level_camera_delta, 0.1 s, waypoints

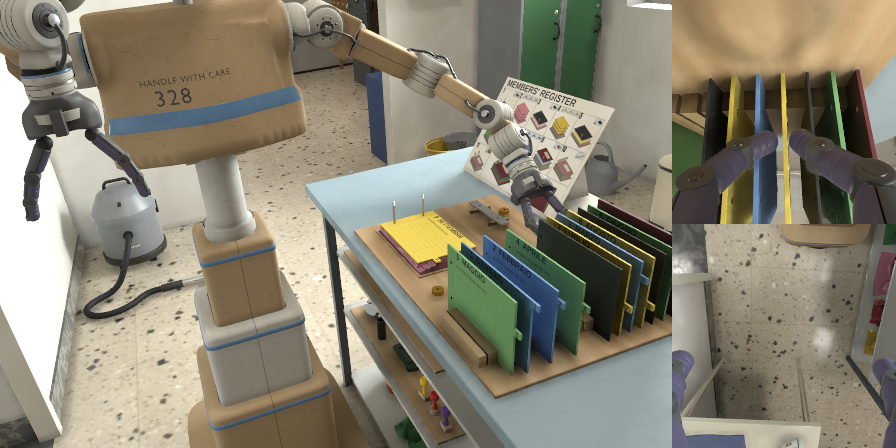R -375 286 698, 0 100 0, 94 0 34, 126, tips 0 -74 146, 0 74 147. L 401 594 1013, 25 64 -72, 95 0 32, 7, tips 0 12 146, 0 -12 146. Base. Camera 679, -5 46 89, 99 10 0

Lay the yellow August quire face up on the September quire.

R501501499500500500500 L510499472500500501499t500499499i500500500 B500500500
